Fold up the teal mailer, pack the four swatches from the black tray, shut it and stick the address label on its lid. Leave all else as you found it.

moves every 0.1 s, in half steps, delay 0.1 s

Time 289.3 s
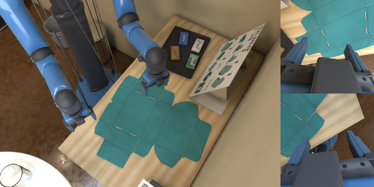C561 R431732343500600500414500450094e388693408 L510725381500600500414500450094e481690451

hold
B501498504
B504494514
B508488527
B512482540
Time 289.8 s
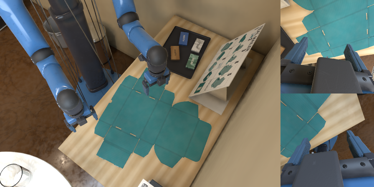C561 R435732342500600500416500446094e389693404 L513724383500600500416500446094e480690451

B515477551
B519474560
B521471567
B522469571
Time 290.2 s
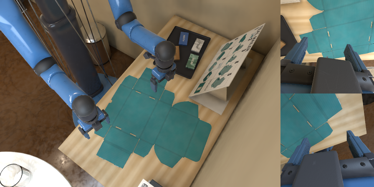C561 R455732334500600500429500430094e397693388 L523725390500600500429500430094e478690451

B522469573
B523470572
B521471568
B519473562
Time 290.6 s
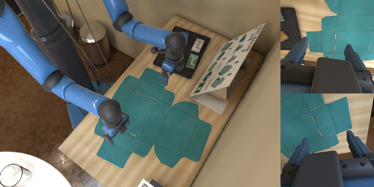C561 R475732332500600500444500417094e409693372 L531725399500600500444500417094e474690451

B516477554
B513482543
B508487530
B504492517
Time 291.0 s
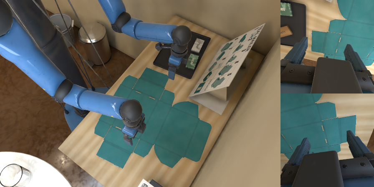C561 R490732332500600500455500411094e419693363 L536725407500600500455500411094e473690450

hold
hold
hold
hold
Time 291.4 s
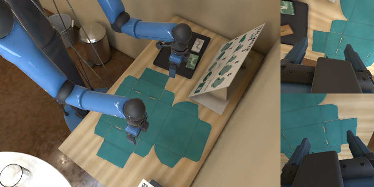C561 R491732333500600500456500410094e419693363 L536725408500600500456500410094e472690450

hold
R487500505500494500496 L493504493500500500476
R472500515498486500500 L484508489
R463500519498482500500 L476512489
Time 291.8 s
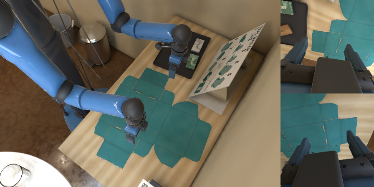C561 R488732334500600499461499408094e416694364 L534726406500600500456500410094e471690450

R461500521498480498506 L472512488
R461500523498478498500 L472516486
R461502523498476500500 L473518484
R461504523496474499500 L469520481
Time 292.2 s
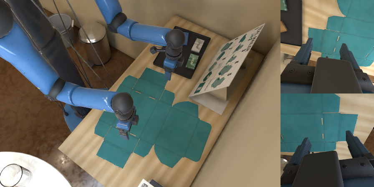C561 R479732339502600498477498403090e407696368 L528729403500600500456500410070e467691451

R458506524496474499500 L467524481
R456508526498472500500 L465526483
R458508528498470500500 L463526482
R459508530496468497500 L465528483
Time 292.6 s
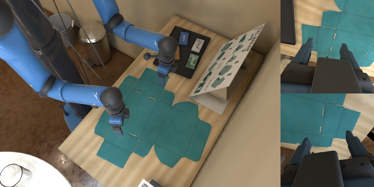C561 R470734345503600496499496400090e395696372 L521735399500600500456500410070e463693452

R461510529496468497500 L467530481
R463514529496468499500 L465532483
R465518530498466500500 L465534483
R469520531498466500500 L465534483
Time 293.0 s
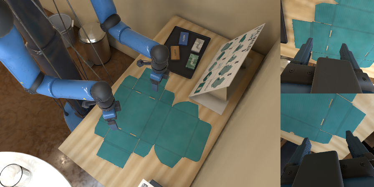C561 R462737351506600495524493403090e383695376 L513742395500600500456500410070e459694453

R469520531496466499500 L464534485
R472522529496466497500 L466534487
R474526527496466497500 L468534485
R476526526496466497500 L468534485
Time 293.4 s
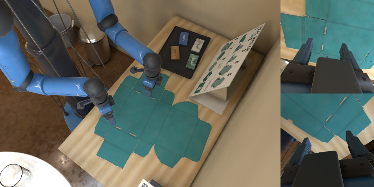C561 R455742358509599493548490413090e372693377 L505750392500600500456500410070e456694454

R479526524498468500500 L468534485
R483526523498468500500 L470534486
R485528522496468497500 L474532487
R488528520496470497500 L478532489
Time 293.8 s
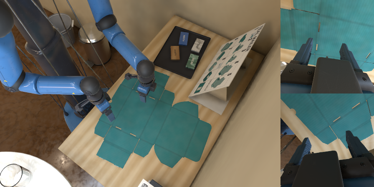C561 R451748363511599493568487428090e365690375 L499758389500600500456500410070e454695455

R490528518498474500500 L477530491
R492536517498476502500 L479530494
R497546516498476502500 L483530494
R499550514498478500500 L485530495
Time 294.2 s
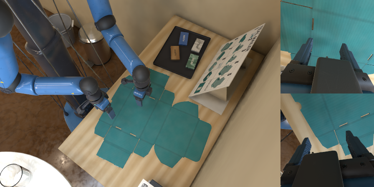C561 R450757366512599493581486443090e363690373 L494765387500600500456500410070e453695455

R500552512498480500500 L484528497
R500550510498482502500 L486524497
R502542511500484502500 L488520498
R503522507500490500500
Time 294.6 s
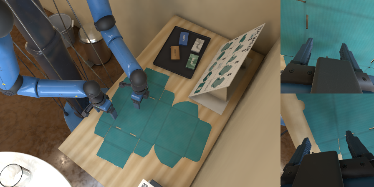C561 R450767369512599494589486456090e365690371 L491770386500600500456500410070e453695454

R502506502 L498502500
hold
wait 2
L500504500
L500510500
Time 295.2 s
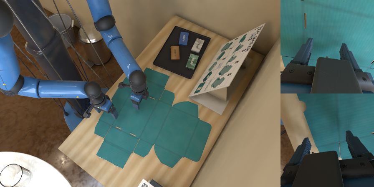C561 R450768369513599494589486457090e365690371 L491771386500600500456500410070e453695454

L500514500
L500514500
L500512500
L500512500
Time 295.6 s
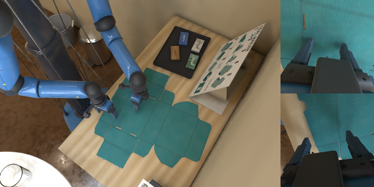C561 R450768369513599494589486457090e365690371 L491774386500600500456500410070e453695454

L500514500
L500512500
L500516502
hold
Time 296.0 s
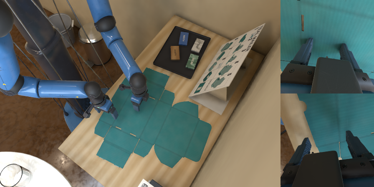C561 R450768369513599494589486457090e365690371 L491775386500600500456500410070e453694453

L500514502
hold
hold
hold
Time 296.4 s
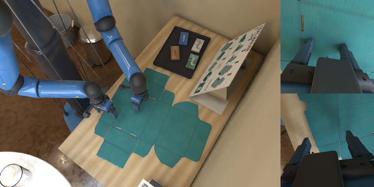C561 R450768369513599494589486457090e365690371 L491775386500600500456500410070e453694453

hold
R502504498
R503508496
R503512496
R502514498
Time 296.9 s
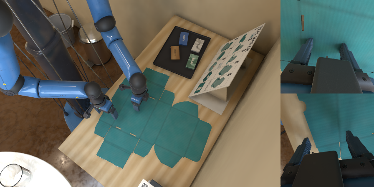C561 R450770369513599494589486457090e366691371 L491775386500600500456500410070e453694453

R502516498
R502516498
R502514498
R502510498
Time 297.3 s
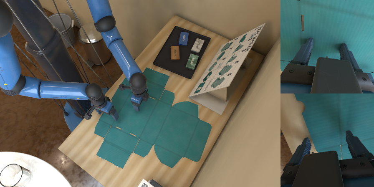C561 R450773369513599494589486457090e367691371 L491775386500600500456500410070e453694453

hold
R500502498
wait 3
R502500498
hold
R504500499
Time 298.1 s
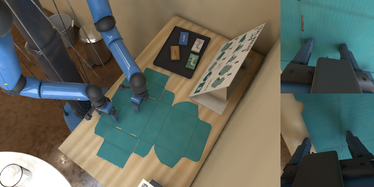C561 R450774369513599494589486457090e367691371 L491775386500600500456500410070e453694453

hold
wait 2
R503502496
R505502497
R505502497
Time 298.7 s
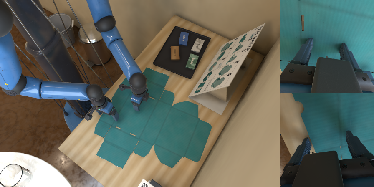C561 R451774369513599494589486457090e368691372 L491775386500600500456500410070e453694453

hold
R505502497
hold
hold
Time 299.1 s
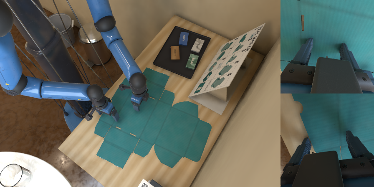C561 R451774369512599494589487457090e368691372 L491775386500600500456500410070e453694453

R505502497
R505500497
R507496497
R504492499
R505490497
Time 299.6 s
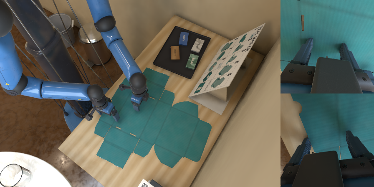C561 R451773368513599494589486457090e368691372 L491775386500600500456500410070e453694453

R503490496
R505490497
R505490497
R507490497
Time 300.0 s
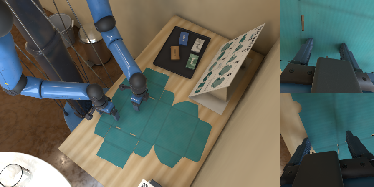C561 R452771368513599494589486457090e368691372 L491775386500600500456500410070e453694453

R507490497
R509488496
R509488496
R509488496
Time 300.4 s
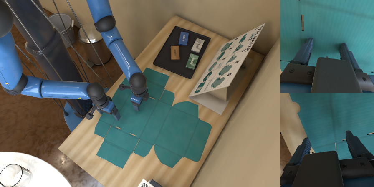C561 R453768367513599494589486457090e368692372 L491775386500600500456500410070e453694453

R509488496
R509486494
R511486494
R511488494
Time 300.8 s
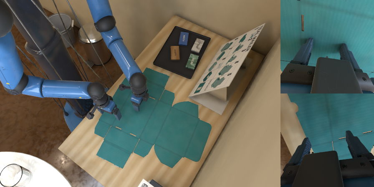C561 R455765366513599494589486457090e370692373 L491775386500600500456500410070e453694453

R511488494
R514488493
R514488493
R514486493
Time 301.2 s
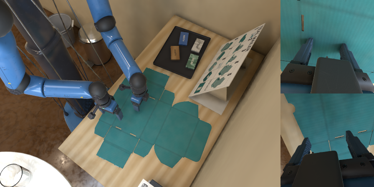C561 R457762365513599494589486457090e371692373 L491775386500600500456500410070e453694453

R516486491
R518488491
R514492493
hold
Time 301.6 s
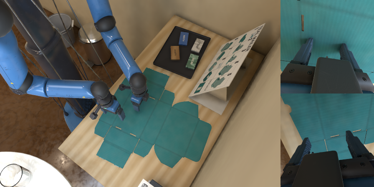C561 R461759364513599494589486457090e374693374 L491775386500600500456500410070e453694453

hold
hold
R493506503
R484512507500502500500
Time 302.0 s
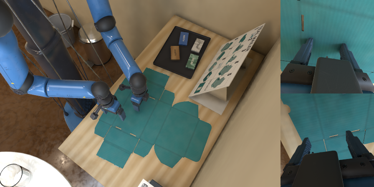C561 R460760364513599494589486457090e374693374 L491775386500600500456500410070e453694453

R482516509
R480518510
R479522512
R479526512
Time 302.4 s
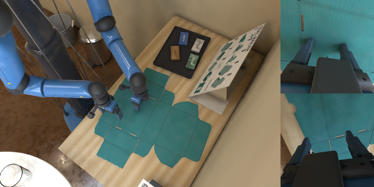C561 R455764367513599494589486456090e370692373 L491775386500600500456500410070e453694453

R480528510
R484528509
R487528505
R491528504
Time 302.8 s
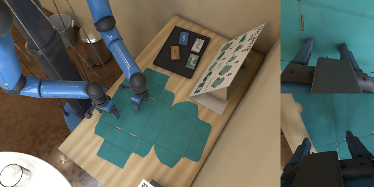C561 R451770369513599494589486456090e367691371 L491775386500600500456500410070e453694453

R495524503
R502518500
R502512498
R502504498
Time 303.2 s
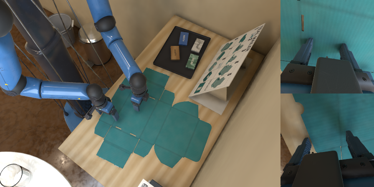C561 R451774369513599494589486456090e367691371 L491775386500600500456500410070e453694453

hold
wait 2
R505502497
R507502497
R507502495500500500500
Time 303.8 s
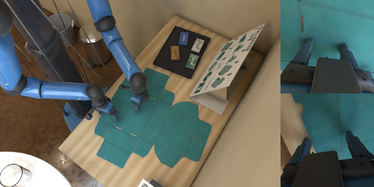C561 R451774369512599494589486456090e368691371 L491775386500600500456500410070e453694453

hold
R507500497
hold
R505500497
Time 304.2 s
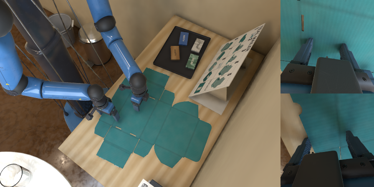C561 R451774369512599494589487456091e368692372 L491775386500600500456500410070e453694453

R507500497
hold
R507500497
hold
hold
R507500497
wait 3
R509496498
R509494498
R507492497
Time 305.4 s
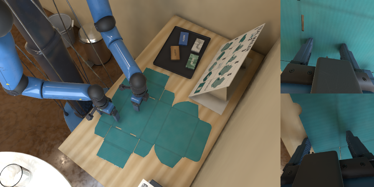C561 R452773369512599494589487456090e369692372 L491775386500600500456500410070e453694453

R503492496
R503492496
R505492497
R507490497
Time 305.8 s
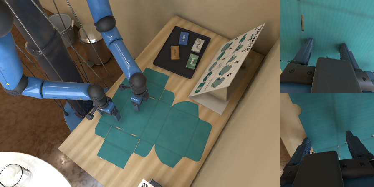C561 R453772368513599494589486456090e369692372 L491775386500600500456500410070e453694453

R507490495
R507490495
R507492497
hold
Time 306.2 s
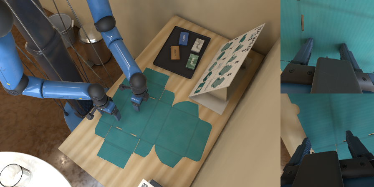C561 R454769367513599494589486456090e369692372 L491775386500600500456500410070e453694453

hold
hold
L500518502
L500522502
L500526502
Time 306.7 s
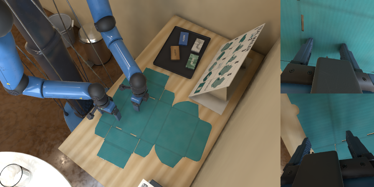C561 R454769368513599494589486456090e369692372 L491775386500600500456500410070e454694453

hold
hold
L500528502
hold
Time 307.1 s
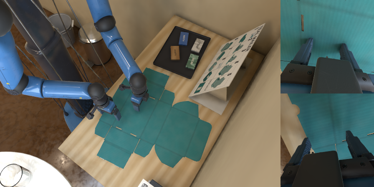C561 R454769368513599494589486456090e369692372 L491775386500600500456500410070e454694452

hold
L500526502
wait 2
R498502498503500505500
R494506499504500509500
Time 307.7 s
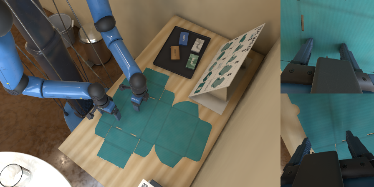C561 R453769368511599495589487456090e370692372 L491775386500600500456500410070e454694452

R492514500504500511500
R492520500506500511500
R494524501506500509500
R496524501
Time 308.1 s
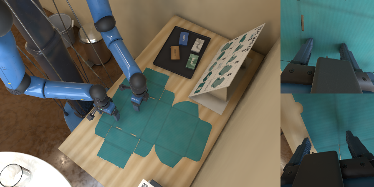C561 R451772368505600498589495456090e372693373 L491775386500600500456500410070e454694452

R498516500
R502510498500500502500
R505506497
R505504497
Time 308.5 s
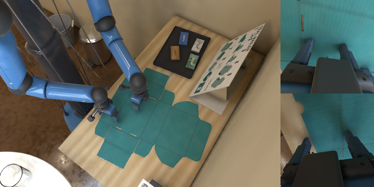C561 R451775369503600498590497456090e373693373 L491775386500600500456500410070e454694452

hold
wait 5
R507502497500500498500
R509502496
R509500494498500498500
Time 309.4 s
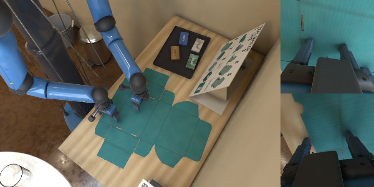C561 R451775369503600499590497456090e373693373 L491775386500600500456500410070e454694452

R509502494
R509502494498500498500
R509502494
R509502494
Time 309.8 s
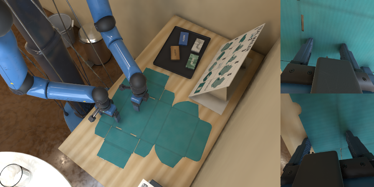C561 R452775368504600498590495456091e374693373 L491775386500600500456500410070e454694452

hold
L500528502
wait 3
R511502494
R514502493
hold
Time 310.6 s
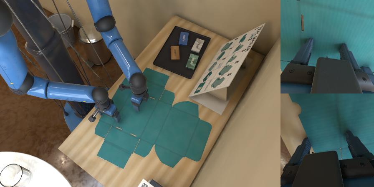C561 R452775368504600498590496456091e374693373 L491775386500600500456500410070e454694452

R514500491
hold
R514498493
hold
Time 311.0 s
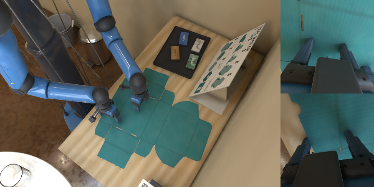C561 R452775368503600498590496456091e374693373 L491775386500600500457500410070e454694452

R513496495
hold
hold
hold
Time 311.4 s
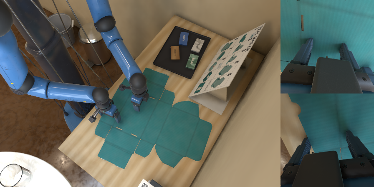C561 R452775367504600498590496456091e374693373 L491775386500600500457500410070e454694452

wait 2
R513496497
R513494497
R513492497
R513490497
R513490495
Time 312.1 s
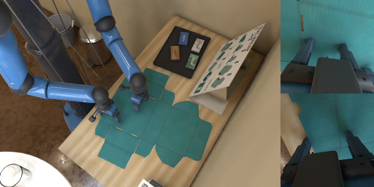C561 R452774367504600497590495456091e374693373 L491775386500600500457500410070e454694452

R513490495
R513490495
R513488495
R515488495
